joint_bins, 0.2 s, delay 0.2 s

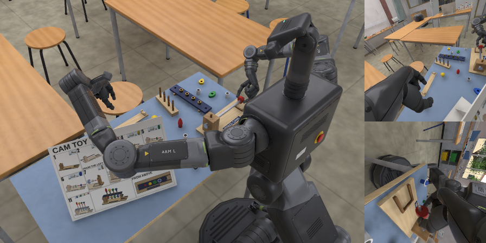R joints 71 60 -93 81 -47 89 -15, 374 -266 821, 9 80 -59, -98 -4 -20, 16, tips 16 25 124, 15 68 125, 7 44 67, -10 41 60, -22 40 54. L joints 84 56 -61 69 110 -83 -20, 537 329 1051, -22 -26 -94, -77 64 0, 23, tips 15 -21 124, 15 -73 125, 6 -43 74, -10 -40 66, -22 -39 60. Torso joints 280. Base. Camera -320 740 1878, 52 -46 -72, -67 -74 0

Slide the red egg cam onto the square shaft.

128 128 128 128 128 128 128 4 128 128 128 128 128 128 128 128 128 128 128 128 128 128 128 128 128 128 128 128 128 128 61 128 128 128 128 128 128 128 128 128 128 128 128 128 128 128 128 128 128 128
